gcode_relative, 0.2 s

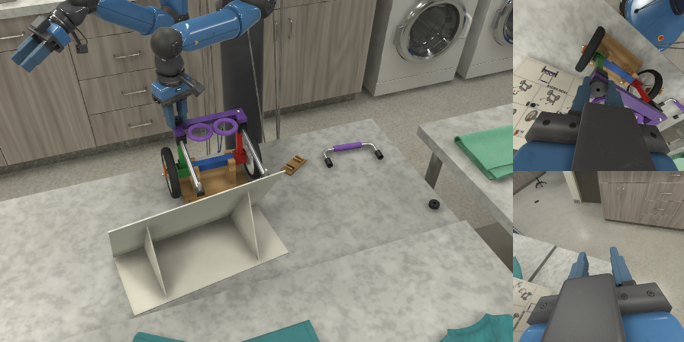R 412 -580 415, 61 -67 -42, -74 -67 0, 40. L 486 -216 266, -1 0 -100, -61 80 0, 28. Base. Camera 1556 -111 1062, -73 7 -68, 10 100 0

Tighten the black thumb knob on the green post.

T2 G91 G1 X0.0 Y0.0 Z-1.9 A0.0 B0.0 C0.0 S18.5
